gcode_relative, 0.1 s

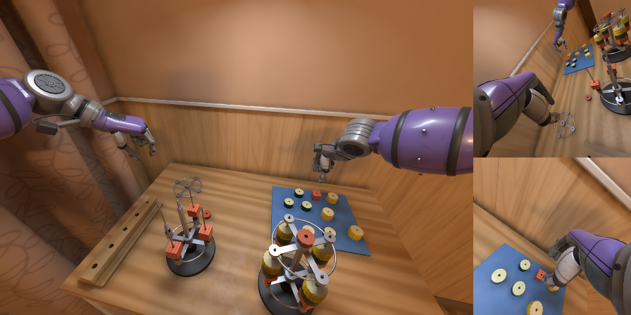R 573 -285 148, -1 0 -100, 98 -17 -1, 41, tips 15 19 124, 24 75 125, 6 75 125, -10 40 66. L 524 261 260, 13 -10 -99, -36 92 -14, 10, tips 15 -29 124, 15 -65 125, 7 -43 74, -10 -40 66. Base. Camera 117 0 532, 82 0 -57, 0 -100 0

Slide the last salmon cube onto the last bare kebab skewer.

T1 G91 G1 X3.5 Y-7.1 Z-13.0 A0.0 B0.0 C0.0 S40.5
